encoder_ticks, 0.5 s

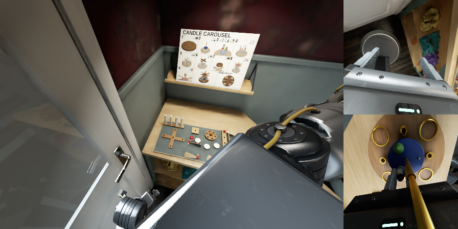R joints 61 108 -128 99 -27 -6 34, 37 -700 69, -10 -10 -99, -70 71 -1, 21. L joints -5 5 -55 122 0 -100 60, 253 -19 60, 13 -22 -97, 7 -97 23, 110. Torso joints 902. Base. Head -38 47. Camera 113 -50 748, 54 -42 -73, -62 -79 0
2737,3275,589,3174,1736,1975,2432,21,1992,2103,1425,3435,2043,908,2734,110,902,0,0,2048,1615,2578

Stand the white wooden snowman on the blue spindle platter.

2739,3270,582,3169,1741,1977,2433,0,1992,2103,1425,3434,2043,908,2734,110,902,0,0,2048,1615,2579
